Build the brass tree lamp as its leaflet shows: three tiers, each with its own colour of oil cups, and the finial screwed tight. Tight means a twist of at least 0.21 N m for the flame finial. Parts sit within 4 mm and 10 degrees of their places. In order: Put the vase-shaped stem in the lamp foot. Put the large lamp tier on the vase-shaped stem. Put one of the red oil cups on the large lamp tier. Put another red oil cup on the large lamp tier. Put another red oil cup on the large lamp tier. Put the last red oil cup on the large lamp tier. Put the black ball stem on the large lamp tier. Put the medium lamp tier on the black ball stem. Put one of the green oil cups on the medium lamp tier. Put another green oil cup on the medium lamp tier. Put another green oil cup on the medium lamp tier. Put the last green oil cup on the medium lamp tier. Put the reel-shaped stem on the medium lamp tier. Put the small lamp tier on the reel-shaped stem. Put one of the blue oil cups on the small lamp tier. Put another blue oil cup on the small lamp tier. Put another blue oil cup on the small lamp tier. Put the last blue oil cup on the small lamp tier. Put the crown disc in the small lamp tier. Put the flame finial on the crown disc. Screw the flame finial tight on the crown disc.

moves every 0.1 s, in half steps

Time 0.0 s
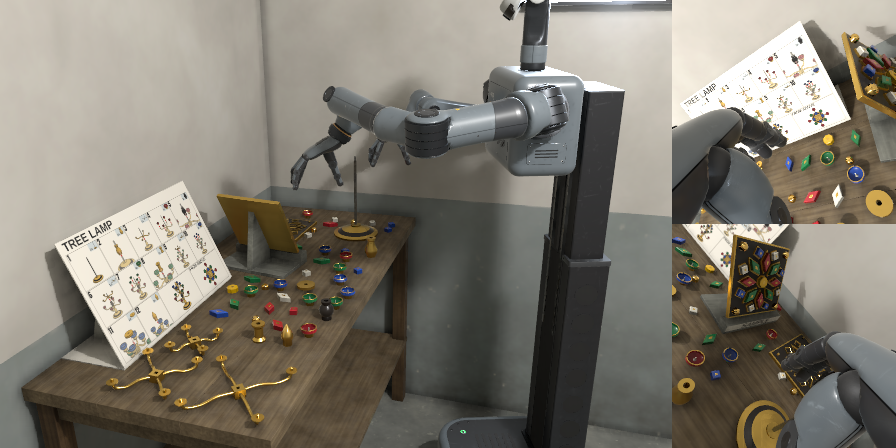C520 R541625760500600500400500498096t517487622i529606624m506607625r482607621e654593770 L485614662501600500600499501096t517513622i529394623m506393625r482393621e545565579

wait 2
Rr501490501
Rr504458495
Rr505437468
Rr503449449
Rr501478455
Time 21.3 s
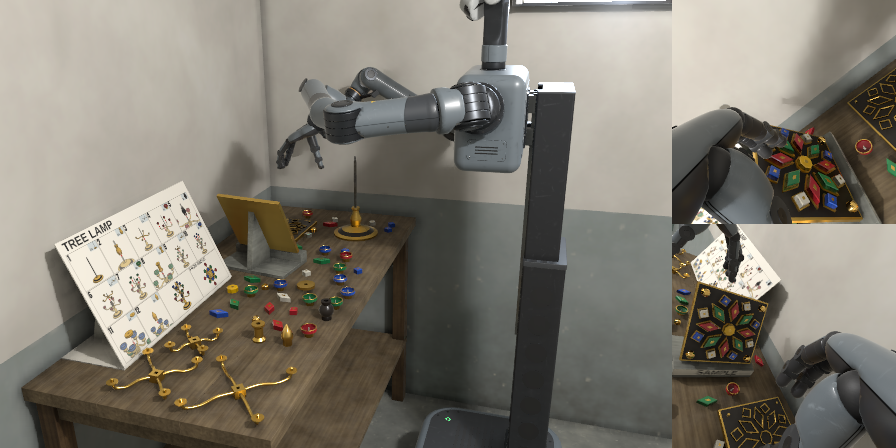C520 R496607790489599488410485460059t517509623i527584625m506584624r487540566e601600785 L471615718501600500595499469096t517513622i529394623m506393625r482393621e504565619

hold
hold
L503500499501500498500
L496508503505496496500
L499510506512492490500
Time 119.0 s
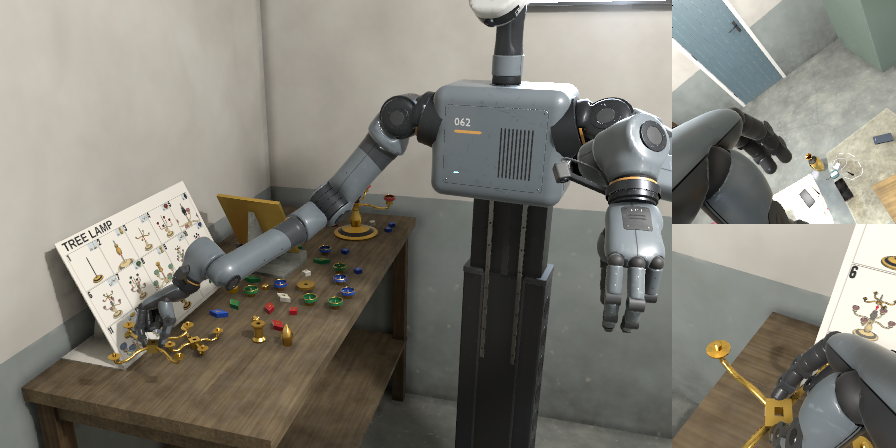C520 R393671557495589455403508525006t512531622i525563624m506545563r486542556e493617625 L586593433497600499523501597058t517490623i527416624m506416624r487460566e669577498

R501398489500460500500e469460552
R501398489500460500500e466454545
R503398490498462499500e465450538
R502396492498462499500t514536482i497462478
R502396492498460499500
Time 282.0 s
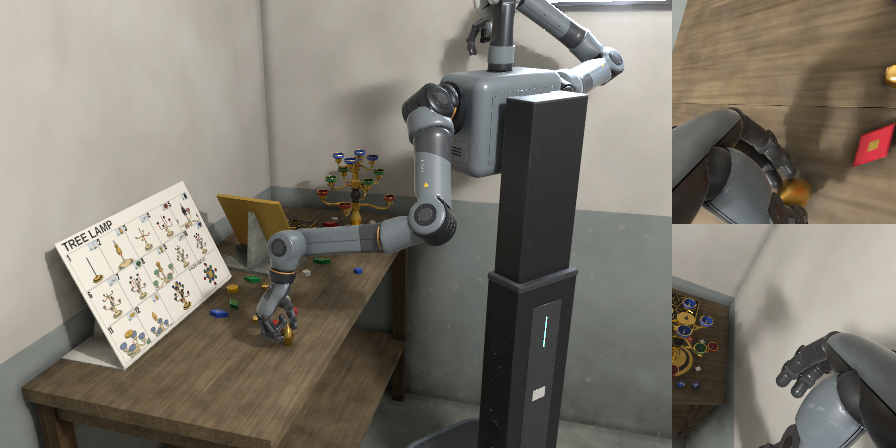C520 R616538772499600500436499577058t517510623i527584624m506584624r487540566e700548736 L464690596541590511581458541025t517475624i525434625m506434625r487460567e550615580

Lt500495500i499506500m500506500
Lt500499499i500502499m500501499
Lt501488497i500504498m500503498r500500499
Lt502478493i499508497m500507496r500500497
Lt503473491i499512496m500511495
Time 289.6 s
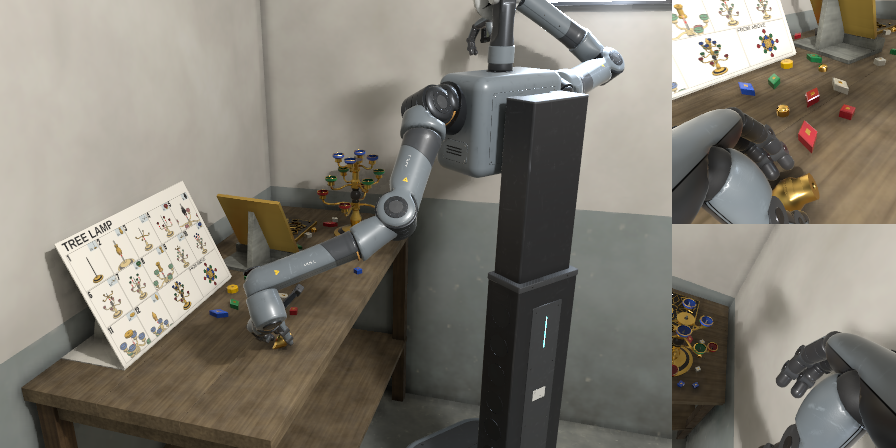C520 R616538772499600500436499577058t517510623i527584624m506584624r487540566e700548736 L461693592539583540572500431036t517479624i526427625m506426624r487460566e530611582

Lt500489500i499511500m500512500
Lt500497500i500502500m500501500
Lt501491497i500503498m500502498r500500498
Lt502481493i499507497m500506496r500500497
Lt502477492i499511497m500510496r500500497
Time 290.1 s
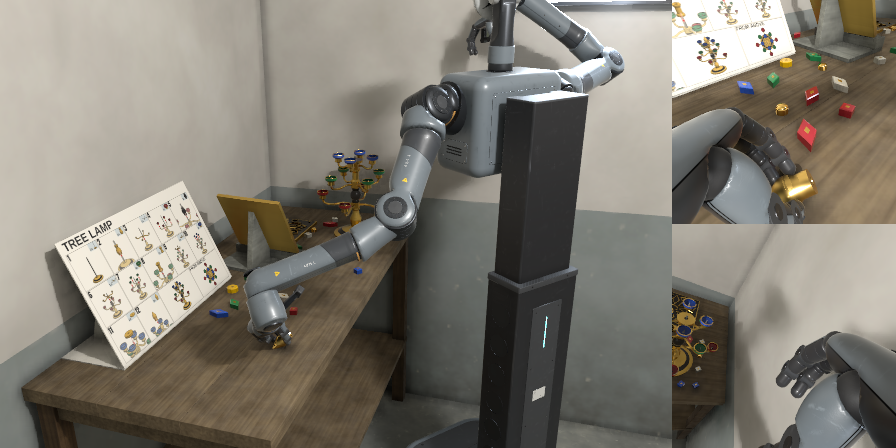C520 R616538772499600500436499577058t517510623i527584624m506584624r487540566e700548736 L461693593539583540572500431023t517471622i525432624m506432623r487460564e530612582

L500500500t502480494r500500497
Lt502479494i499513497m500512497r500500497
Lt502479493i499514496r500500497
Lt502478493m500512496r500500497
L500498500
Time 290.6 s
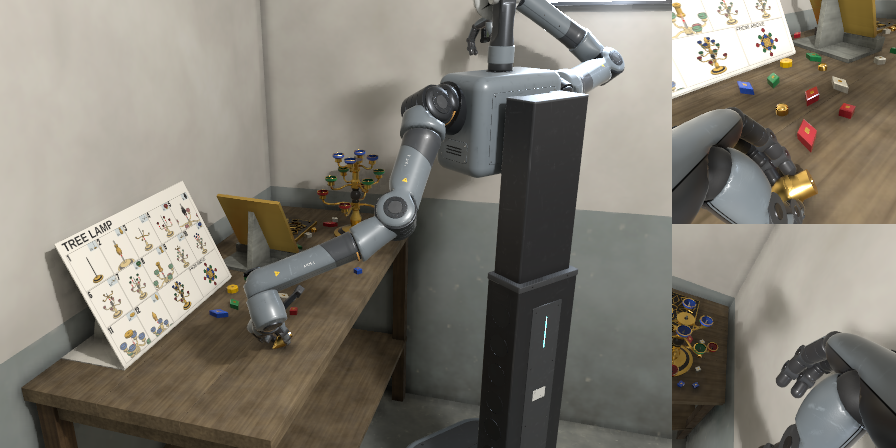C520 R616538772499600500436499577058t517510623i527584624m506584624r487540566e700548736 L461693593539583540572500431022t517471623i525433624m506433624r487460560e530612582

L502480501r500499498
L500462509
L498458539
L498466573i499512497r500499498
L495472597
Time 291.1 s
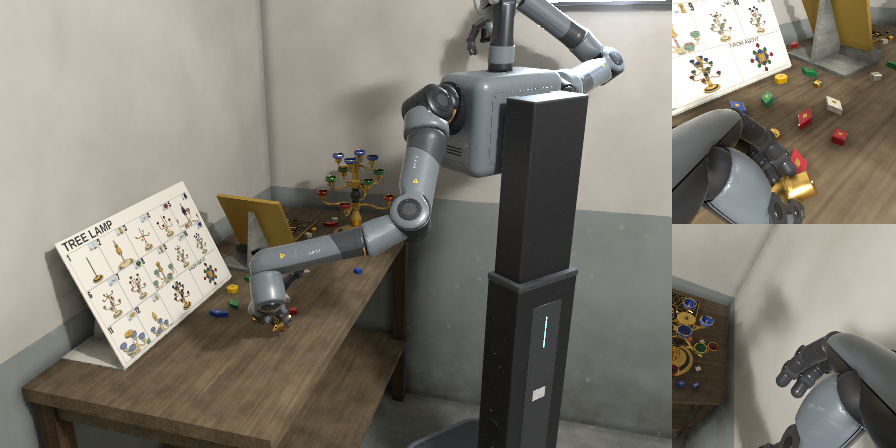C520 R616538772499600500436499577058t517510623i527584624m506584624r487540566e700548736 L461685603539583540572500431022t517472623i525434624m506433624r487458557e537612580

L494476605
L494478609499500502500
L495480610
L500484610
L506492611
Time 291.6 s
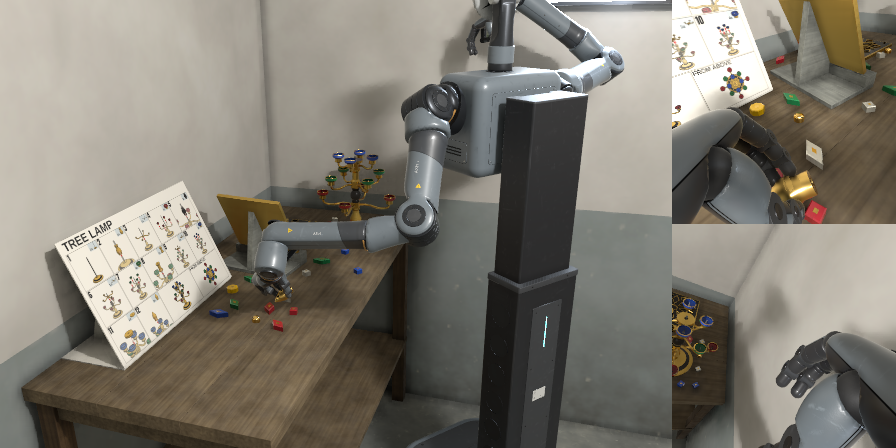C520 R616538772499600500436499577058t517510623i527584624m506584624r487540566e700548736 L460680633539584539572499431022t517471623i525434624m506433624r487458556e542616583

L511500611
L514508608
L518518606501500503500
L522524601
L525528591
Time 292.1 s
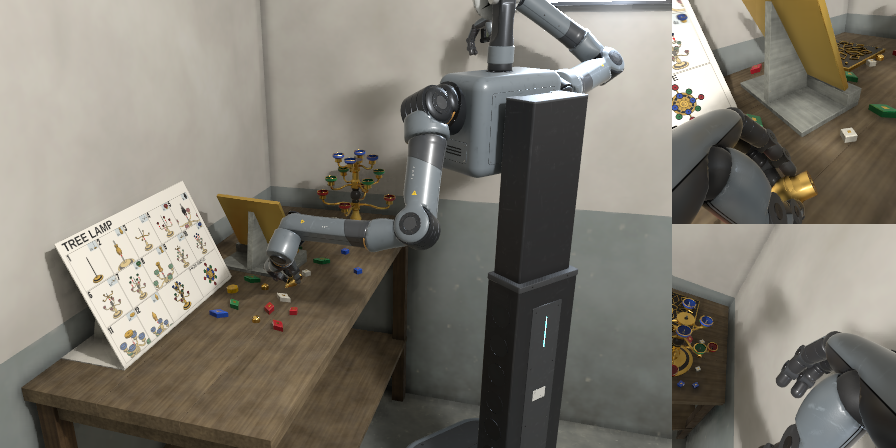C520 R616538772499600500436499577058t517510623i527584624m506584624r487540566e700548736 L465684662538584539572500430022t517471623i525434624m506433624r487458556e543622591

L523526577
L518522557
L514518539
L509510518
hold
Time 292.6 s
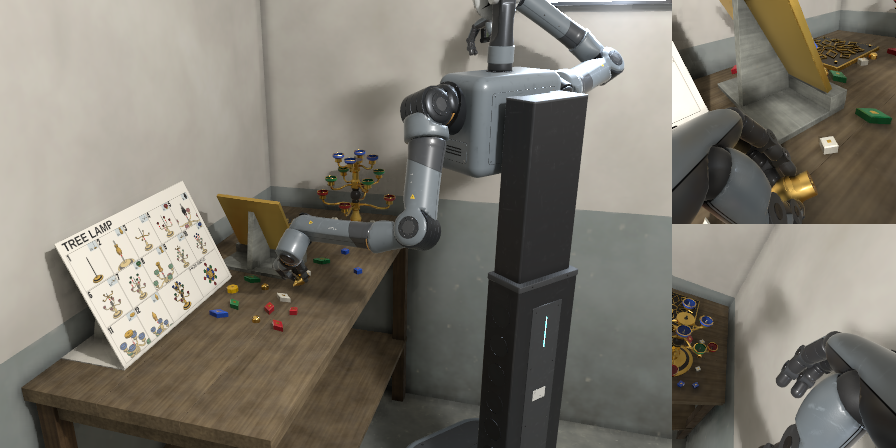C520 R616538772499600500436499577058t517510623i527584624m506584624r487540566e700548736 L469688674538584539572500430022t517471623i525434624m506433624r487458556e544626598

hold
hold
L500500500497500501500
L502502501490500511500
L503502504483500520500
L505500503481498524500
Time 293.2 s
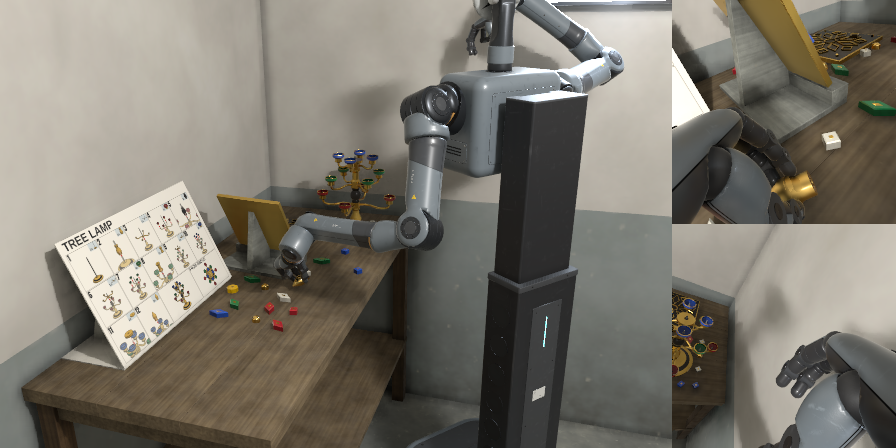C520 R616538772499600500436499577058t517510623i527584624m506584624r487540566e700548736 L469689674531589533572501430022t517471623i525434624m506433624r487458556e546626597

L505500503480498526500
L505502503478498525500
L504504505478498525500e525502504
L504504505480498526500e519498498
L504504505480498526500e518500500
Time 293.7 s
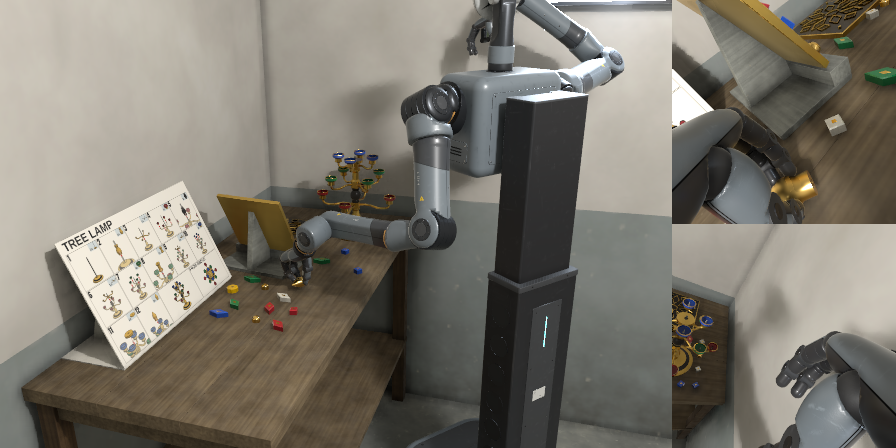C520 R616538772499600500436499577058t517510623i527584624m506584624r487540566e700548736 L470690674508598515573504431021t517471623i525434624m506433624r487458556e554626598

L504504505480498526500e520502506
L505504503482498522500e519502507
L504504502488498514500e508500502
L502508501
L500510500e488498492
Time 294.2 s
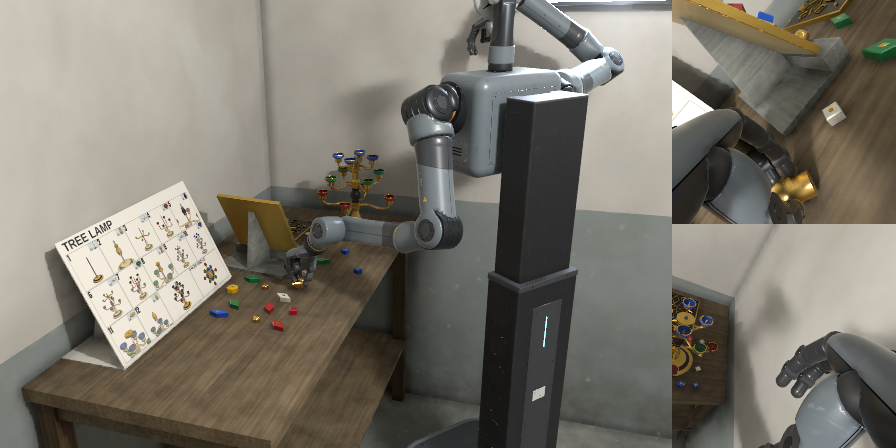C520 R616538772499600500436499577058t517510623i527584624m506584624r487540566e700548736 L470692674492600503573507432021t517471623i525434624m506433624r487458556e557627599

L500508500e486496488
L500508500e486494488
L500510500e488496492
L500498500e504502502
hold
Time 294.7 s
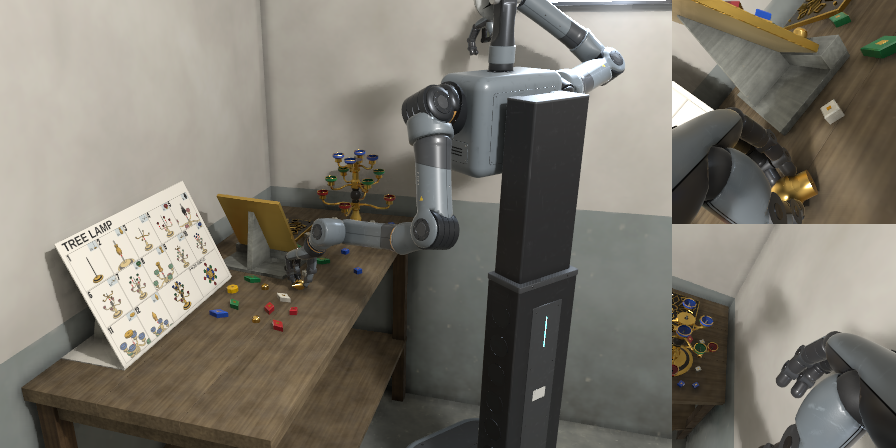C520 R616538772499600500436499577058t517510623i527584624m506584624r487540566e700549736 L470692674492600503573507432021t517471623i525434624m506433624r487458556e554626597

hold
hold
L501500498
hold
Lt501485496i500507498m500508497r500499500
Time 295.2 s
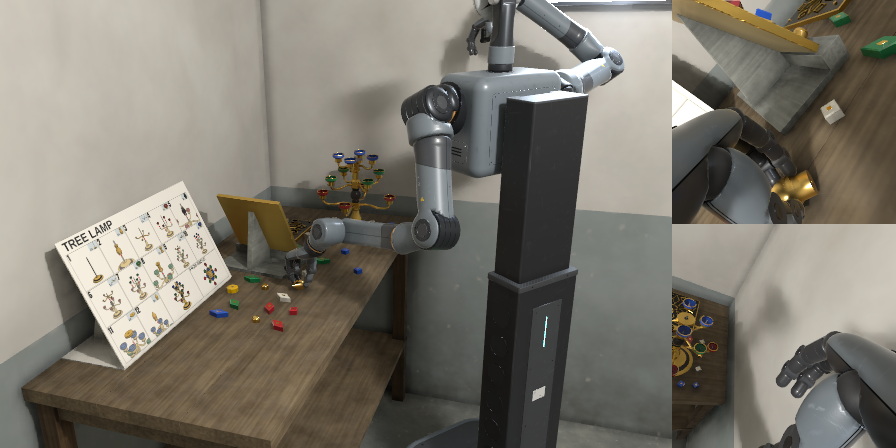C520 R616538772499600500436499577058t517510623i527584624m506584624r487540566e700548736 L470692674492600503573507432021t517471623i525434624m506433624r487458556e555626597

Lt500497499i500502499m500502499r500499500
L500498500t500501500i500499500m500499500r500501500
Lt500501500i500499500m500498500r500501500
Lt500501500i500498500m500498500
Lt500502500i500497500m500498500
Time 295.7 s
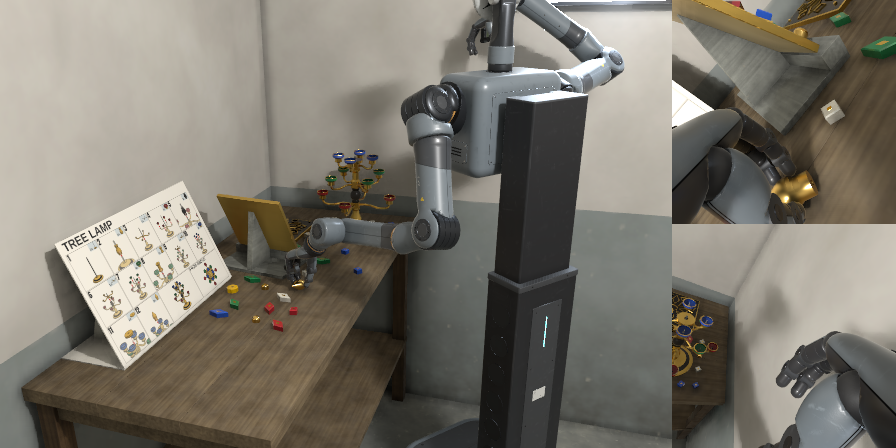C520 R616538772499600500436499577058t517510623i527584624m506584624r487540566e700548736 L470692674493600503573507432026t516474623i525432624m506430624r487458556e555626597

Lt500508500i501493500m500494500r500501503
Lt500511500i501490500m500491500r500501505
Lm500492500r500500507
Lm500497500r500501506
Lr500501505
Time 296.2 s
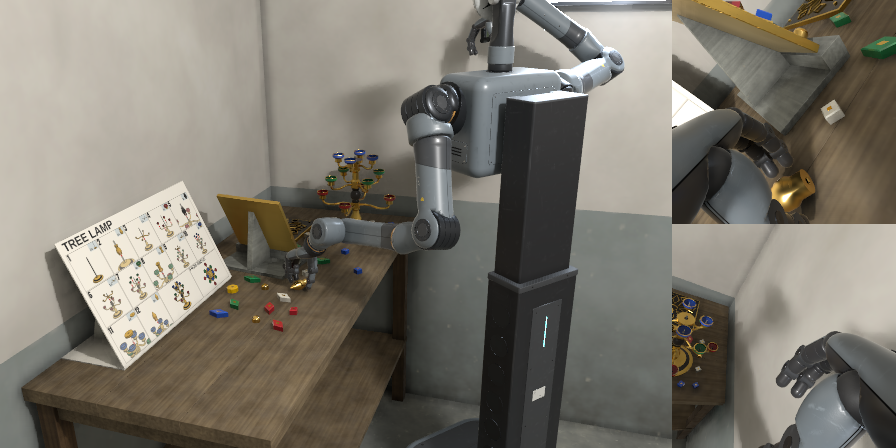C520 R616538772499600500436499577058t517510623i527584624m506584624r487540566e700548736 L470692674493600503573507432047t516484623i526422624m506421624r487459564e555626597

hold
L498500499502502496500
L496498498512504486500
L495498497519506476500
L493498496524508472500
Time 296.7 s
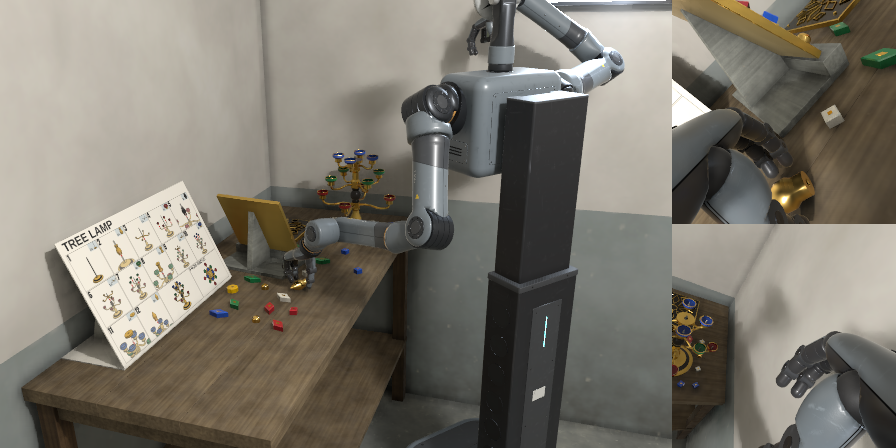C520 R616538772499600500436499577058t517510623i527584624m506584624r487540566e700548736 L470692674502599510572506430047t516485623i526421624m506422624r487460566e549624593

L491500495524508470500
L493500496523508469500
L493500496523508469500
L494502495524506470500e443472489
L493502496524506472500e456484502
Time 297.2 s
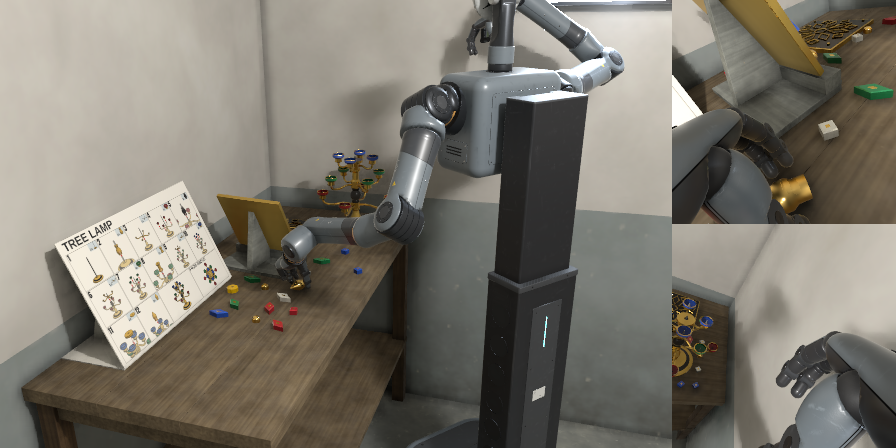C520 R616538772499600500436499577058t517510623i527584624m506584624r487540566e700549736 L469692674530591530568501426047t516485623i526421624m506422624r487460566e531615585

L493504496522506471500e465498516
L493504496523508469500
L493506496524508470500
L495506497522506475500
L498502499512502486500
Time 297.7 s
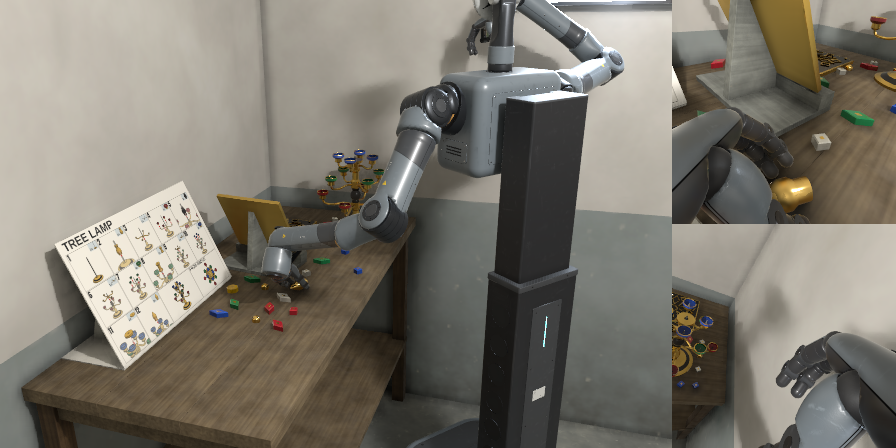C520 R616538772499600500436499577058t517510623i527584624m506584624r487540566e700549736 L468693674554572544563501422047t516485623i526421624m506422624r487460566e523617593

L500500500503500495500
hold
Lt501496500i500503500m500504500
Lt501495500i500505500m500505500
Lm500505500
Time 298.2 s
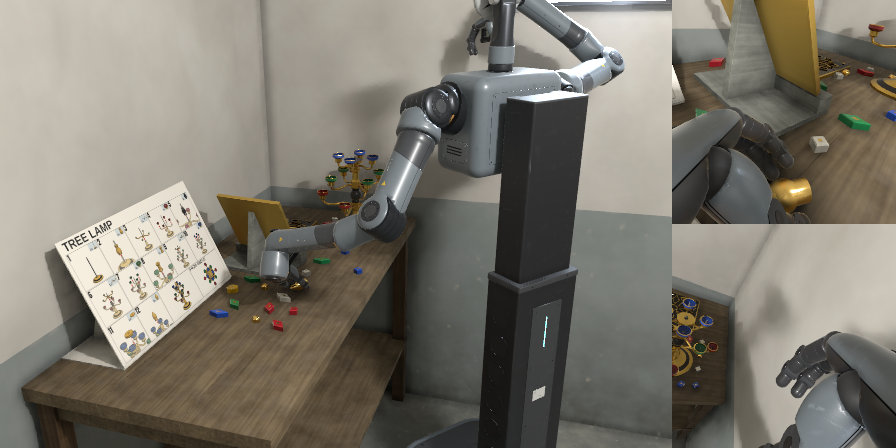C520 R616538772499600500436499577058t517510623i527584624m506584624r487540566e700548736 L468693674556570545563500422041t517482623i526424624m506425624r487460566e523617594

L500500500t500496500i500504500m500505500
Li500504500m500505500
Lt500497500i500504500m500505500
Lt500497500i500504500m500505500
Lt500497500i500504500m500499500
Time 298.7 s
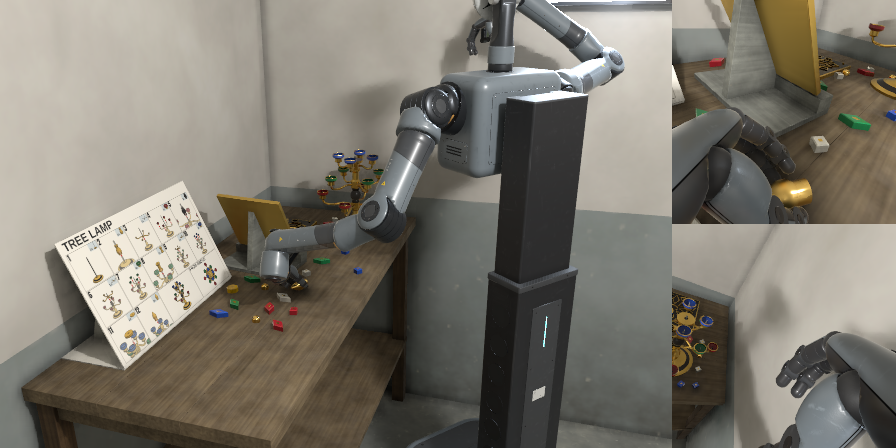C520 R616538772499600500436499577058t517510623i527584624m506584624r487540566e700548736 L468692674556570545563500422030t517478623i526430624m506432625r487460566e523617593

Lt500497500i500504500m500499500
Lt500497500i500504500
Lt500496500i500504500
Lt500502500i500504500
Li500504500
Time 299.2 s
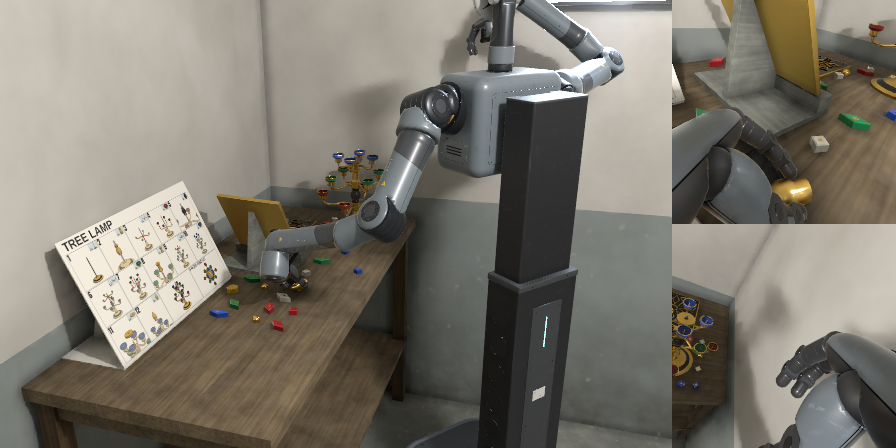C520 R616538772499600500436499577058t517510623i527584624m506584624r487540566e700548736 L468693674556570545563500422025t517475623i525436624m506431625r487460566e523617593

Li500504500
Lt500497500i500501500m500501500
Lt501486497i500504498m500506498r500499499
Lt501481495i500507497m500508497r500500497
Lt500489497i500505498m500505498
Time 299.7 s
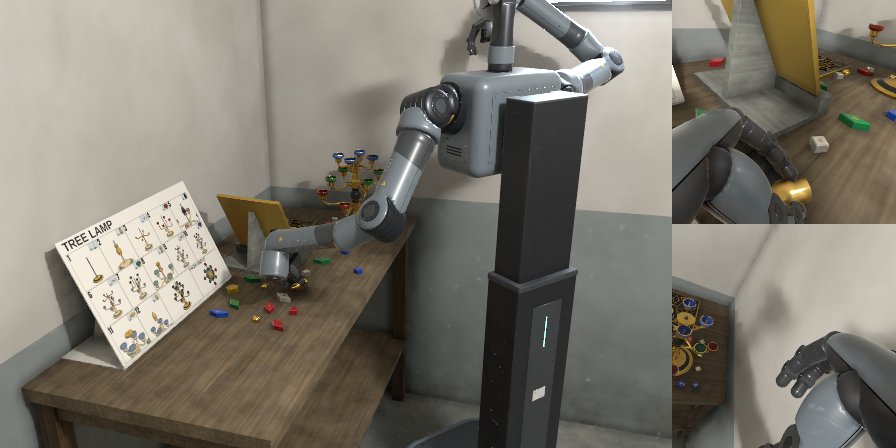C520 R616538772499600500436499577058t517510623i527584624m506584624r487540566e700548736 L468692674556570545563500422021t517473623i525439624m506432624r487460565e523617593

Lt501488497i500505498m500506498r500500497
Lt501486497i499507498m500508498r500500497
Lt501485496m500508497r500500497
Lt501483496i499508498m500509497r500500497
Lt501482495i499509498m500510497r500500497
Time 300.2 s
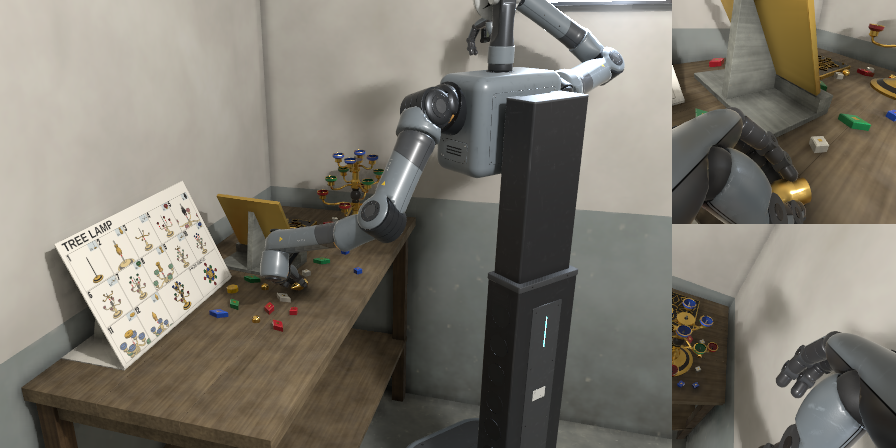C520 R616538772499600500436499577058t517510623i527584624m506584624r487540566e700548736 L468692674556570545563500422020t517472623i525440624m506433624r487460560e523617593

Li499509497
Lt502479493i499510496m500511496r500499498
L500498500t502476492i499511496m500513495
L500488500r500499499
L500478500498500504500r500499499
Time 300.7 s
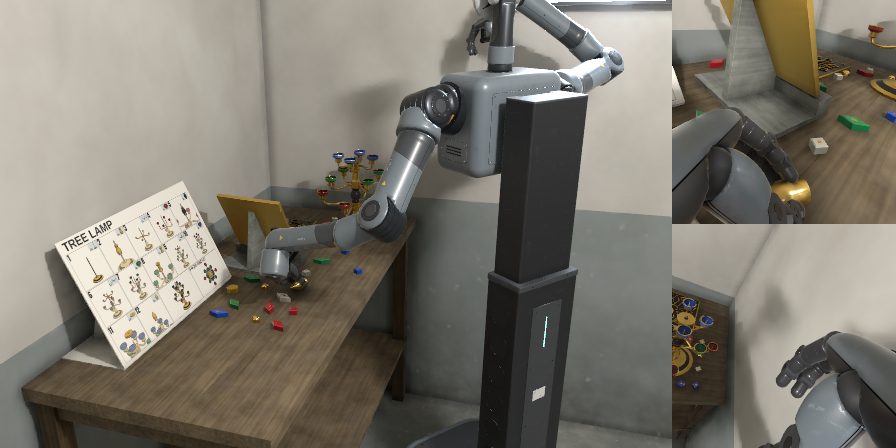C520 R616538772499600500436499577058t517510623i527584624m506584624r487540566e700548736 L468691674555570545563500422019t516472623i525441624m506433624r487459557e523617593

L502478501488500514500r500498499
L505484503481502524500
L509486505479502528500
L509488505477500527500
L506490505477500527500
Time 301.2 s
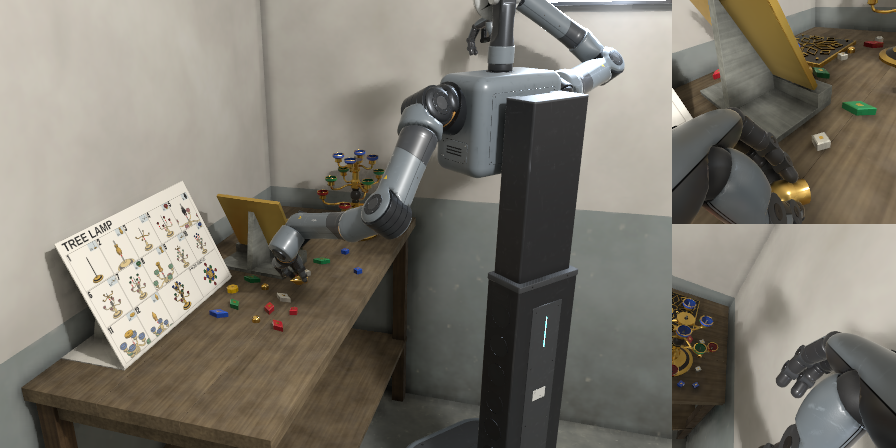C520 R616538772499600500436499577058t517510623i527584624m506584624r487540566e700548736 L469688673538587530562499422019t516472623i525441624m506433624r486457556e525611584

L506490505479500528500
L507490504478500529500
L507492504478500529500
L507494504478500529500
L507494504478500529500
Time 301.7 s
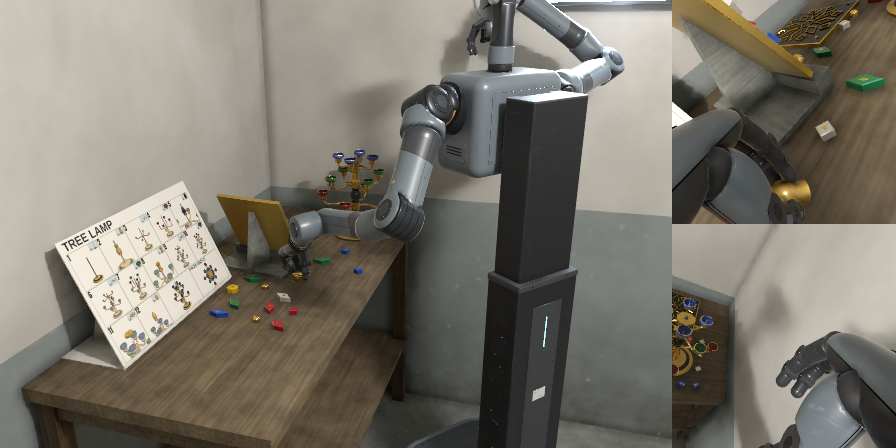C520 R616538772499600500436499577058t517510623i527584624m506584624r487540566e700548736 L470686674513599511562500422019t516472623i525441624m506433624r486457556e532613583

L507496504476500528500
L505498503476500528500
L505498503477500527500
L507498504477500527500
L508502502476500528500
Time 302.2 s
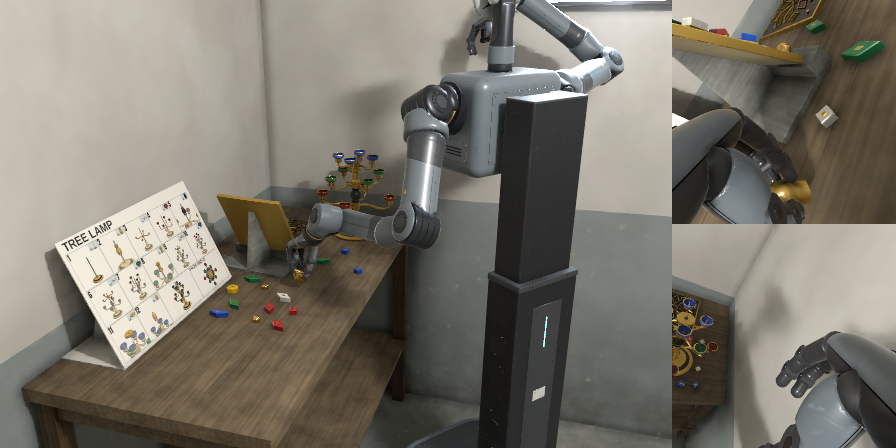C520 R616538772499600500436499577058t517510623i527584624m506584624r487540566e700548736 L471686674488599490563500422019t516472623i525441624m506433624r486457556e542620588

L506504501476500528500t504476492
L507504504476500528500
L507504504476500528500
L507504504478500529500
L508506502478500529500
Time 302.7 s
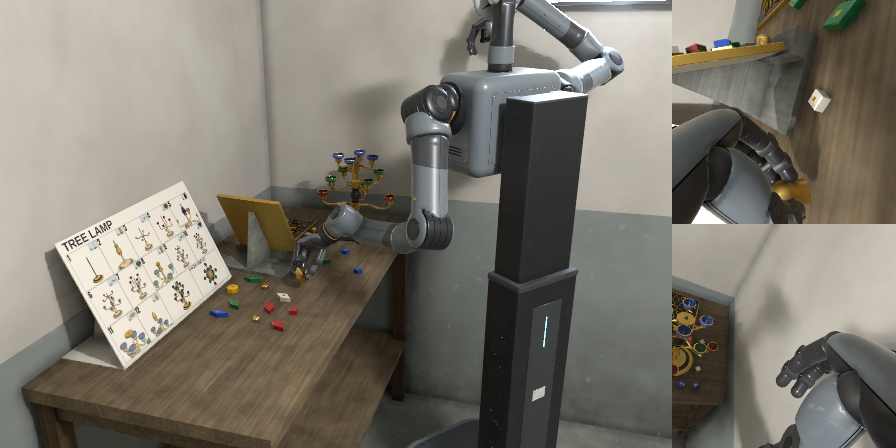C520 R616538772499600500436499577058t517510623i527584624m506584624r487540566e700548736 L472687674462588470563500422018t517472623i525441624m506433624r486457556e551625595

L506508501476500528500
L505508503477500527500
L505508503477500527500
L505508503478502525500
L504504502488502514500
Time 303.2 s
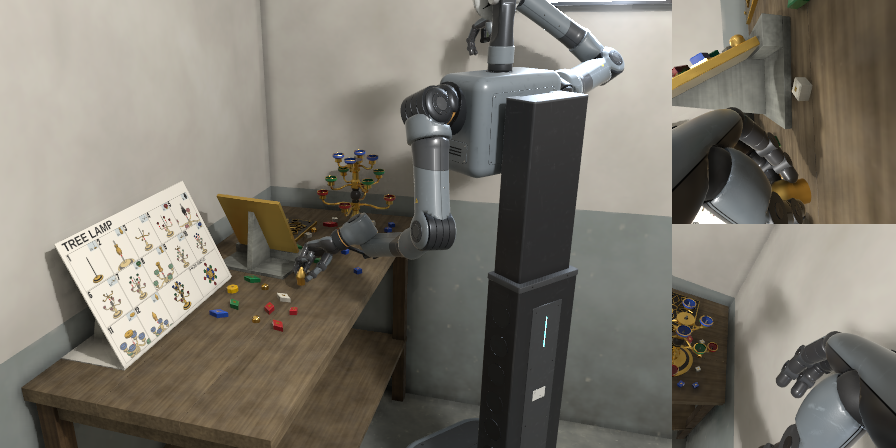C520 R616538772499600500436499577058t517510623i527584624m506584624r487540566e700548736 L473688674443568454563499422018t517472623i525441624m506433624r486457556e554628601

hold
hold
hold
L500502500499500497500
L500508500497500496500
L498510499496500495500
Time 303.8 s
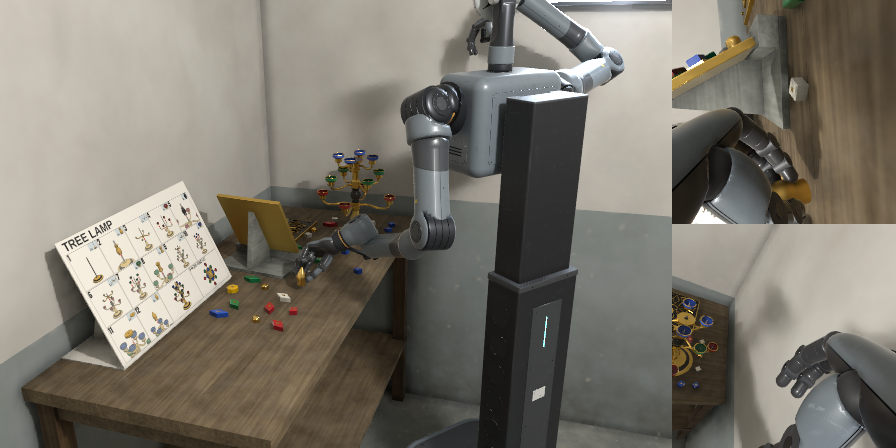C520 R616538772499600500436499577058t517510623i527584624m506584624r487540566e700548736 L473689674444568453562498422018t517472623i525441624m506433624r486457556e554628602

L500510500496500494500
L500510500496500494500
L500508500
L500506500
L500506500
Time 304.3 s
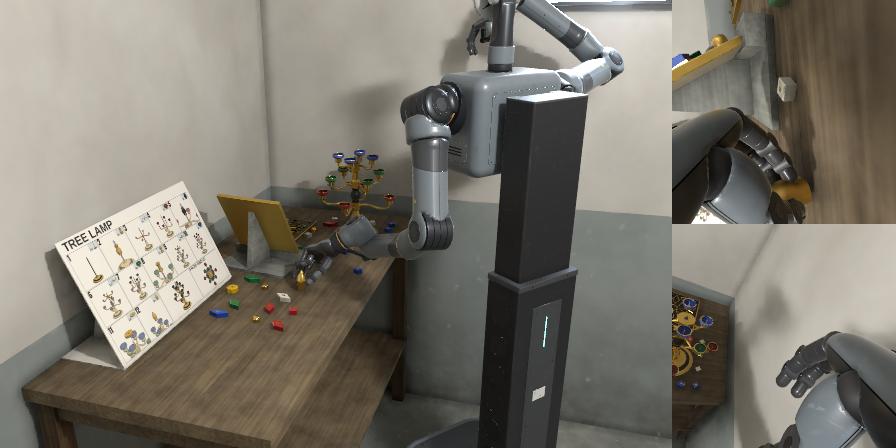C520 R616538772499600500436499577058t517510623i527584624m506584624r487540566e700548736 L473692674446569452562494422018t517472623i525441624m506433624r486457556e553629603

L500506500
L500506500
L500506500
hold
hold
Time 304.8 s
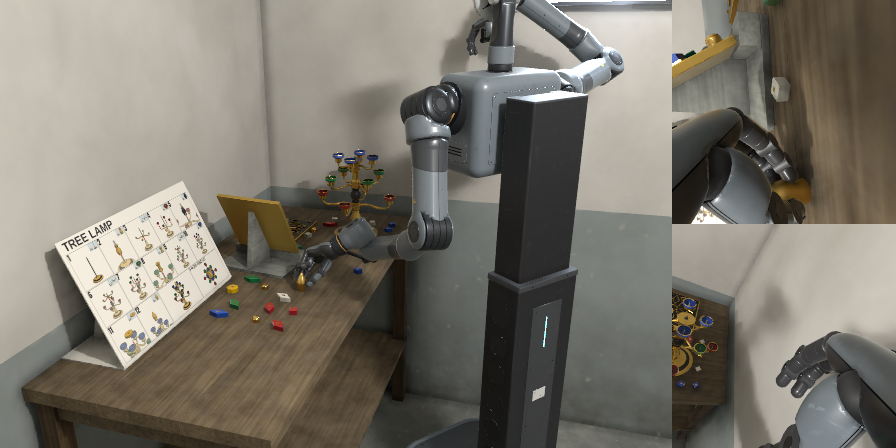C520 R616538772499600500436499577058t517510623i527584624m506584624r487540566e700548736 L473693674446569452562494422018t517472623i525441624m506433624r486457556e553629604

hold
Lt501488497i500505499m500507498
Lt500499500i500501500m500501500
L500498500t500501500i500499500m500499500
Lt500501500i500499500m500498500
Lt500501500i500498500m500498500
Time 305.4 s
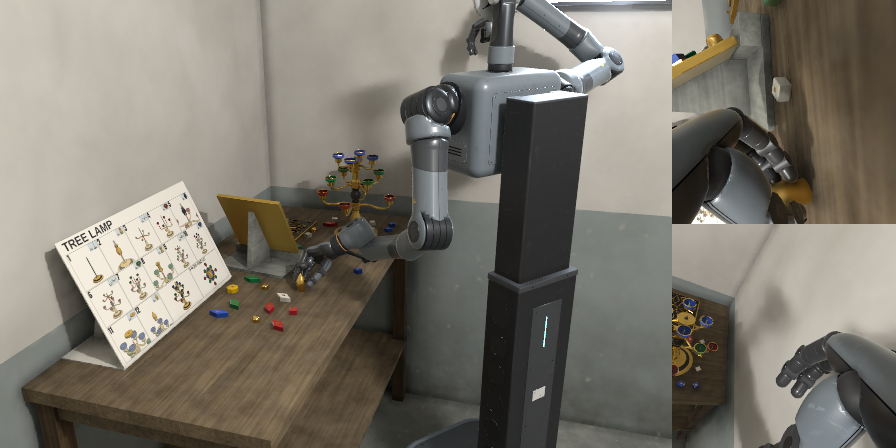C520 R616538772499600500436499577058t517510623i527584624m506584624r487540566e700548736 L473693674446569452562494422023t517474623i525439624m506431625r486457556e553629604

Lt500502500i500497500m500497500
Lt500508500i501486500m500492500r500501504
Lt500512500i502481500m500489500r500503506
Lm500492500r500503507
Li501494500m500497500r500501505
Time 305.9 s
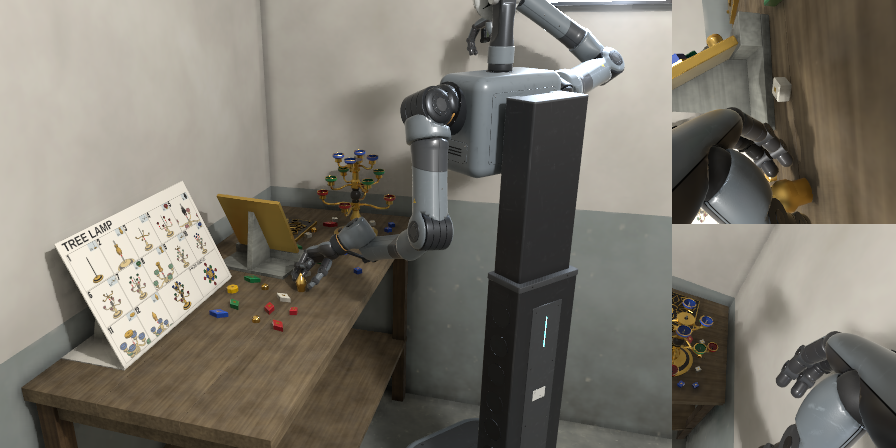C520 R616538772499600500436499577058t517510623i527584624m506584624r487540566e700548736 L473693674446569452562494422049t517485624i527420624m506420625r487460563e553629604

Lr500500504
hold
Lr500500502
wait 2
L508484506
L516468513501498498500e504498497
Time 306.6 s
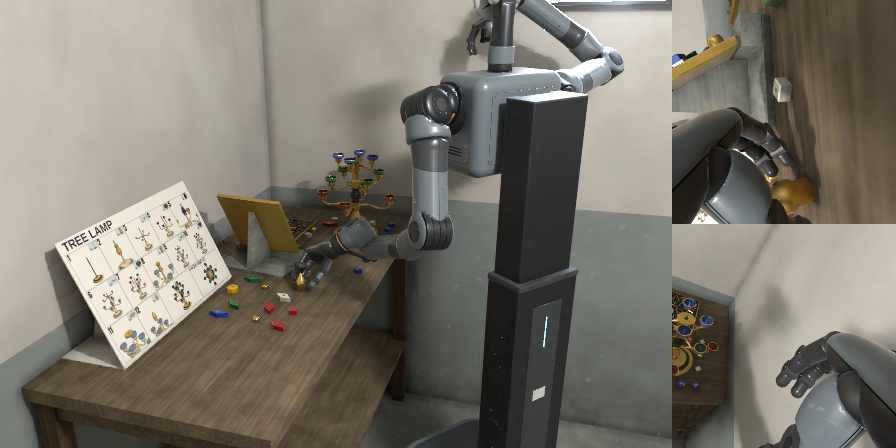C520 R616538772499600500436499577058t517510623i527584624m506584624r487540566e700548736 L473692675446569452562494422050t517487623i527421625m506420625r487460567e553629604

L512464513501498489500e492498494
L502470505502498479500e487498495
L493474501504498471500
L485476494504498466500
L482478491504500466500
